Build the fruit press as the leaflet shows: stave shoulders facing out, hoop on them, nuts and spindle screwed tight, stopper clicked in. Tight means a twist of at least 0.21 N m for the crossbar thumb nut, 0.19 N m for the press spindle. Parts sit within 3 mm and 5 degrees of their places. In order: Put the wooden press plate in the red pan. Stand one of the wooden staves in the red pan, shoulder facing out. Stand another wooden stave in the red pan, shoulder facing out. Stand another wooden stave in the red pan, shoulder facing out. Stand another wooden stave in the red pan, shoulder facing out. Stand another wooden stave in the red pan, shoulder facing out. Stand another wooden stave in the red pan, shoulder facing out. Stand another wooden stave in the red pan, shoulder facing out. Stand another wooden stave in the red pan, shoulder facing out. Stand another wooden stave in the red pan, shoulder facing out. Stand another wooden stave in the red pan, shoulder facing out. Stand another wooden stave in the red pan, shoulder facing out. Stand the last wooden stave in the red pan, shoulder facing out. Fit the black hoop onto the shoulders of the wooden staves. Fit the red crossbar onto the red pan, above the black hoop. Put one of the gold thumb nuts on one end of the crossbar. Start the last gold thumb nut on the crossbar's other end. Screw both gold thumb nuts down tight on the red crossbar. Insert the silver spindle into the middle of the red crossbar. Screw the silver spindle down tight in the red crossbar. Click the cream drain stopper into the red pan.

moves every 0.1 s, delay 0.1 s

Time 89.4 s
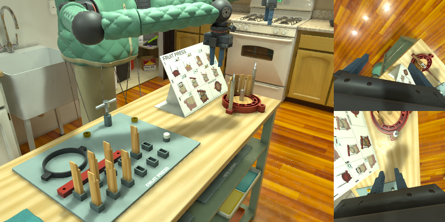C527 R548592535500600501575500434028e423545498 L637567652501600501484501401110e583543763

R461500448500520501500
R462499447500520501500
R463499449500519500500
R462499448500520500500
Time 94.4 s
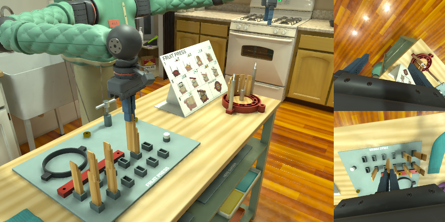C527 R479593433501600499457500410005e364547491 L637567652501600501484501401110e583542763

R538476551501475500500
R538479551501474500500
R539484552500474500500
R539486553500473500500
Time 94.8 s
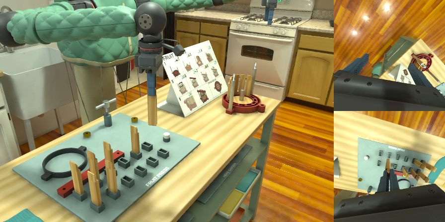C527 R495585454501600499492499400005e372545491 L637567652501600501484501401110e583543763

R540486554501473500500e539495499
R539486553501474500500e540494500
R540486554500473500500e541493502
R537487551500474500500 Le503502490
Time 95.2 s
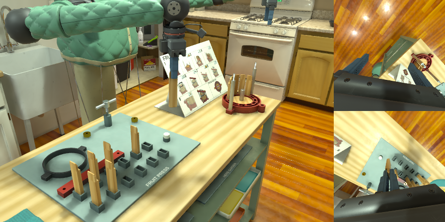C527 R511580476501600500531500405005e385542491 L637568652501600501484501401110e583542763

R538484552500473500500
R538483552501474499500
R537486552501474500500
R538486552500474500500
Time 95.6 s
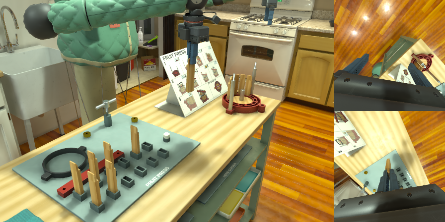C527 R527574498500600501564500423005e400538493 L637568652501600501484501401110e583542763

R539485552500473500500
R539485552500473499500
R539486551501474499500
R539486552501474500500e556493519
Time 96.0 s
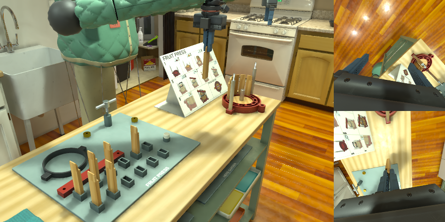C527 R543568520500600501588500453005e419536498 L637568652501600501484501401110e583542763

R538485553500473500500
R538485553500473499500
R538487554500473499500
R539488554500473500500
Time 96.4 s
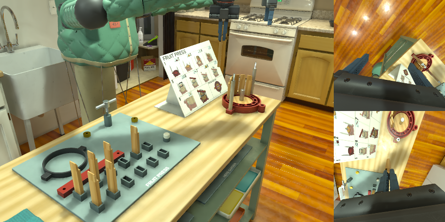C527 R559563542500600501599500490005e439532507 L637568652501600501484501401110e583542763

R538493553500474500500
R536501551500474499500
R532518546500477499500
R525535536500482499500
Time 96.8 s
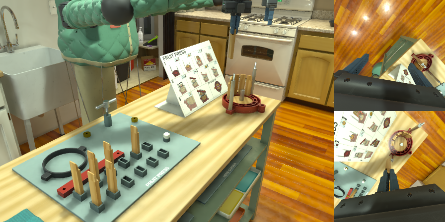C527 R574565563500600501596500526005e458532518 L637568652501600501484501401110e583542763

R513551518500490500500e522527512
R504561506
R499565498
R497567499
